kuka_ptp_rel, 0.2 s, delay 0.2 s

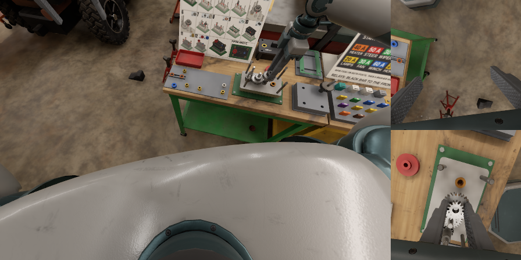R joints 80 73 -79 119 88 -93 -27, 487 -420 105, 0 0 -100, -96 29 0, 31. L joints 107 39 -89 85 -78 103 -133, 657 267 294, 0 0 -100, 0 100 0, 128. Torso joints 680. Head -10 69. Camera 110 -11 553, 35 -6 -93, -17 -98 0

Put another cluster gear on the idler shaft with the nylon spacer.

R: PTP_REL {A1 -0.23, A2 -0.01, A3 -0.05, A4 -0.03, A5 -0.19, A6 0.21, A7 -0.02}
R: GRIP(0.2)
